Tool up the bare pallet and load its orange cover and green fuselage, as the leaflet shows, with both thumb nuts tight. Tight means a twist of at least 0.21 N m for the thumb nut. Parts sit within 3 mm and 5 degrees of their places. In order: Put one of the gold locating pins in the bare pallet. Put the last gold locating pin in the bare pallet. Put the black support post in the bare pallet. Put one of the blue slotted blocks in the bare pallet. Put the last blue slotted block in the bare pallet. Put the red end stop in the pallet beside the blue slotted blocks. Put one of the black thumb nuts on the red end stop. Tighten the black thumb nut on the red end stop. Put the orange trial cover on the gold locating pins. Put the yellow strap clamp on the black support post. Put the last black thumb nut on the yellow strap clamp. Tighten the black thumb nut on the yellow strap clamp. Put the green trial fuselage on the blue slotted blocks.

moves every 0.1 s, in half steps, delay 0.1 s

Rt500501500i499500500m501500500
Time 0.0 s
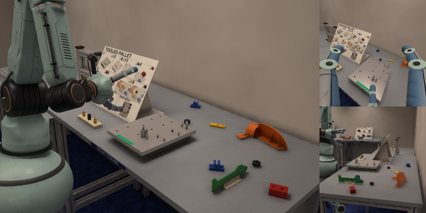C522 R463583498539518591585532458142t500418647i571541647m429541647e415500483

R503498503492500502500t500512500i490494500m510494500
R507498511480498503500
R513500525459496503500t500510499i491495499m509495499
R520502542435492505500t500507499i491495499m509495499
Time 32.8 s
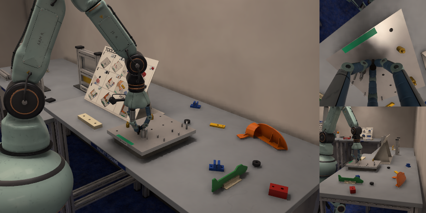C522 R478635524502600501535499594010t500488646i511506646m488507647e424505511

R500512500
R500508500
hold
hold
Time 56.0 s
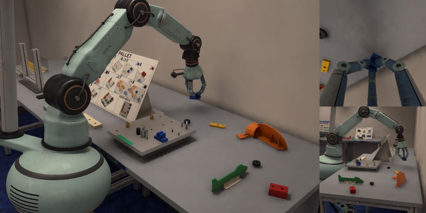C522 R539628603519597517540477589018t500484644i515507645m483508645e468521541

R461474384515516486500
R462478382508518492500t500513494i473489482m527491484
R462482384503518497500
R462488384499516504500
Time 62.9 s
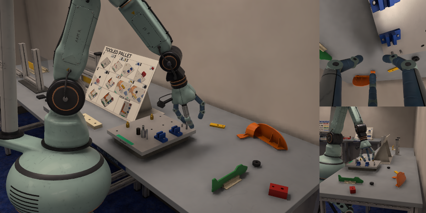C522 R529625519534594507512488599054t500465646i531517646m470517646e450502511

B487481500
B484477500
B482473499
B480470499
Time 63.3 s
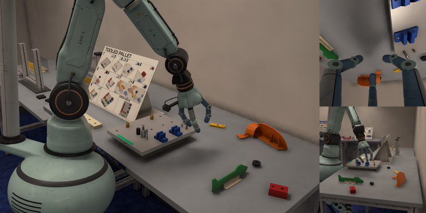C522 R536625507533594507512488599054t500465646i531517646m470517646e456502501

B478467500
B477466500
B475464500
B475464499
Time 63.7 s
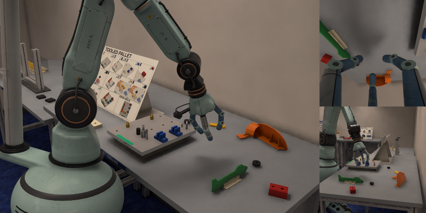C522 R544625493533594507512488599054t500465646i531517646m470517646e465502485

B474462499
B475463500
B476465500
R498500501 B478467500
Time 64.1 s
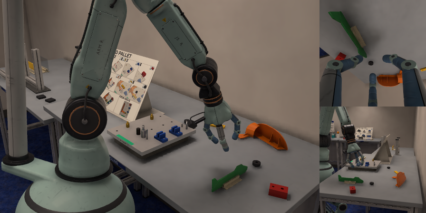C522 R554625476533594507512488598054t500465646i531517646m470517646e475502468

B479469500
B481472500
B482474499
B485478499
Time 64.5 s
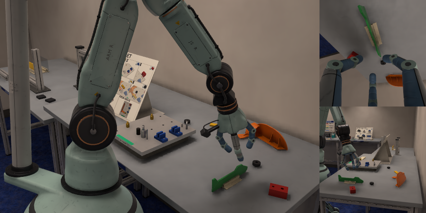C522 R562625462533594507513488598054t500465646i531517646m470517646e482502455

B488483500
B491488500
B495493500
B498497500
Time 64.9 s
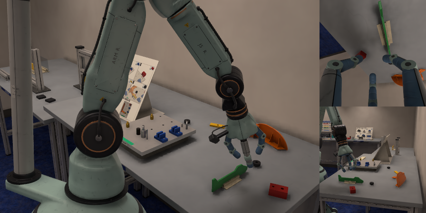C522 R565625456533594507513488598054t500465646i531517646m470517646e486502449

hold
hold
hold
hold
